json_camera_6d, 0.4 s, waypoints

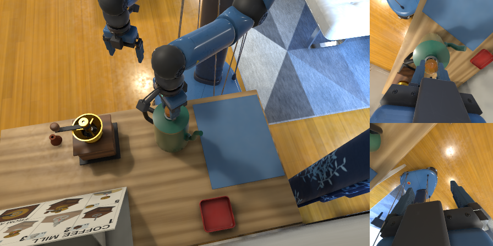R -202 -238 952, -3 42 91, -96 -26 10, 94. L -42 -41 812, -2 42 91, 55 76 -34, 33. Base. Camera 1739, 2 -42 -91
{"right": {"position": [-0.202, -0.238, 0.952], "rotation": [-0.280, 0.868, -0.409, -0.960, -0.264, 0.095], "gripper": 0.094}, "left": {"position": [-0.042, -0.041, 0.812], "rotation": [0.833, -0.494, 0.248, 0.552, 0.762, -0.338], "gripper": 0.033}, "base": [0.000, 0.000, 0.000]}

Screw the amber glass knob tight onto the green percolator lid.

{"right": {"position": [-0.201, -0.238, 0.952], "rotation": [-0.280, 0.868, -0.409, -0.960, -0.264, 0.095], "gripper": 0.094}, "left": {"position": [-0.042, -0.038, 0.820], "rotation": [0.833, -0.494, 0.248, 0.552, 0.762, -0.338], "gripper": 0.000}, "base": [0.000, 0.000, 0.000]}
